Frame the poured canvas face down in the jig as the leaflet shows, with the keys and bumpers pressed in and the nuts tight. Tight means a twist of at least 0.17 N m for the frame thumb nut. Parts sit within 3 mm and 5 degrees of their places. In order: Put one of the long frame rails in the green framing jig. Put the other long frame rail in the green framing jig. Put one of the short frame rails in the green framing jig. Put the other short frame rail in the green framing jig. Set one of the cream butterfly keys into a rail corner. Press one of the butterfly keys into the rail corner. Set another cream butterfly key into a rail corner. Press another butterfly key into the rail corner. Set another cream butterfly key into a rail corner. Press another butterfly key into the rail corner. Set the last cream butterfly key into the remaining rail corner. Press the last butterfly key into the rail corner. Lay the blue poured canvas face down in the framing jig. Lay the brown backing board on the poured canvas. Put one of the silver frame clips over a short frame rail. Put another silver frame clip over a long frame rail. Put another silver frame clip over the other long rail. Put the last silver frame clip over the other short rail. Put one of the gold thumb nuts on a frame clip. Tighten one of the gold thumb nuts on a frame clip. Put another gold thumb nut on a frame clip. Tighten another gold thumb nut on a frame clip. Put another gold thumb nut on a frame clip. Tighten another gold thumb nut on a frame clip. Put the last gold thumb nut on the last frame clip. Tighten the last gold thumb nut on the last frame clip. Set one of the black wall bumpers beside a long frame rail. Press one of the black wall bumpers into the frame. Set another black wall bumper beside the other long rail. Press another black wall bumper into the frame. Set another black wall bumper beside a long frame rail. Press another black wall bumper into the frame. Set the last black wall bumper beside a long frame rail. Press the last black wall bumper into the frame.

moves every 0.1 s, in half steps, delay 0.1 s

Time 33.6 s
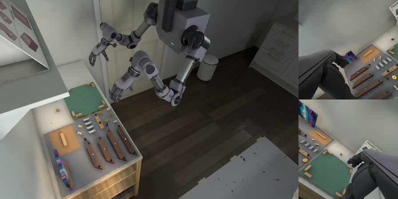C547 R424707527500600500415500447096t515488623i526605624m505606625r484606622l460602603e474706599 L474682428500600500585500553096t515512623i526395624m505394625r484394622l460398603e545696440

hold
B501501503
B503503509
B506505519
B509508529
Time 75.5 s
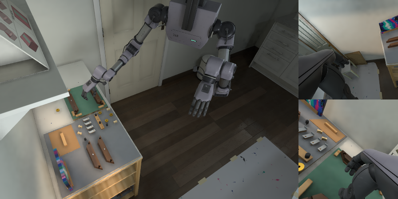C547 R405763486496600499421496439041t515519624i523575625m505575626r489540566l473538559e479703568 L570676405500600500540500592096t515512623i526395624m505394625r484394622l460398603e622691457

B564501550
B563501550
B560502547
B555502544
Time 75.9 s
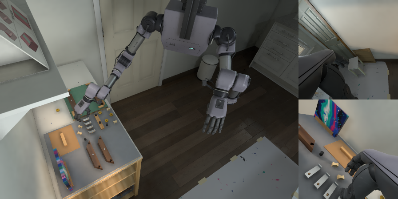C547 R406763437496600498431496428041t515519624i523575625m505575626r489540566l473538559e467703529 L581676381499600500526500597096t515512623i526395624m505394625r484394622l460398603e625691440

B548501538
B538500530
B525500520
B511500509
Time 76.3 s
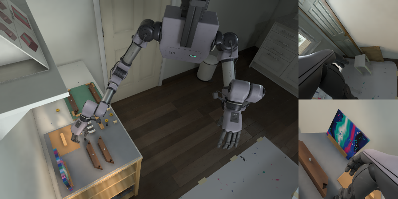C547 R411763403496600498438496422041t515519624i523575625m505575626r489540566l473538559e462703497 L591676365499600500516500599096t515512623i526395624m505394625r484394622l460398603e629691426

hold
hold
R500500500500500500500
hold
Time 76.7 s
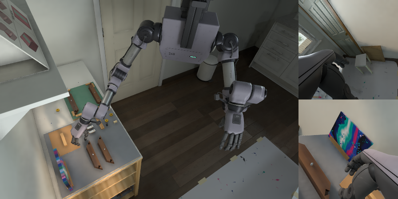C547 R412763399496600498439496421041t515519624i523575625m505575626r489540566l473538559e462703493 L593676364500600500514500599096t515512623i526395624m505394625r484394622l460398603e630691425

hold
hold
R511496491500506500500t500498500i500503500m500503500
R526492477500514500500t500495500i501506500m500506500
R544494459500524498500
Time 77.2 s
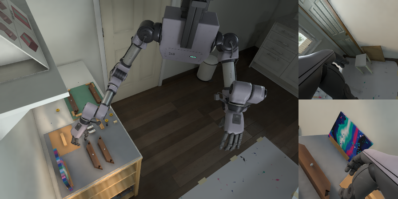C547 R413762398496600498438496422042t515518624i523575625m505575626r489540566l473538559e463704492 L593676364500600500514500599096t515512623i526395624m505394625r484394622l460398603e630691425

R557502446498532498500
R561520444498534500500
R557534448500530500500
R544534461500522500500
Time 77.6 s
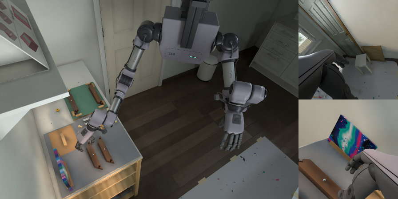C547 R424763388497600498423496437052t515514624i524581625m505581626r489540566l473538559e476707480 L593676363500600500514500599096t515512623i526395624m505394625r484394622l460398603e630691425

R528528475500514500500
R513518489500508500500
hold
hold
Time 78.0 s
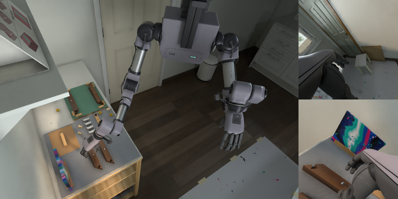C547 R430769382497600498415497447052t515514624i524581625m505581626r489540566l473538559e483707471 L593676363500600500514500599096t515512623i526395624m505394625r484394622l460398603e630691425

hold
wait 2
R500500504
hold
R498502502
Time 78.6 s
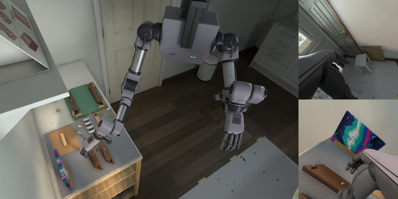C547 R430769382497600498415497447052t515514624i524581625m505581626r489540566l473538559e483707471 L593676363500600500514500599096t515512623i526395624m505394625r484394622l460398603e630691425

hold
hold
R502508502
R504520502
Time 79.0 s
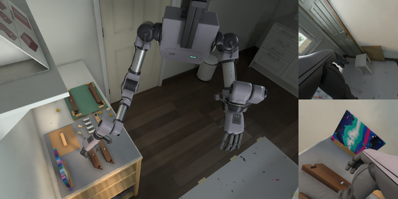C547 R430770383497600498415497447052t515514624i524581625m505581626r489540566l473538559e483707471 L593676363500600500514500599096t515512623i526395624m505394625r484394622l460398603e630691425

R504532502498500500500
R502536500
R500528500
R500516498
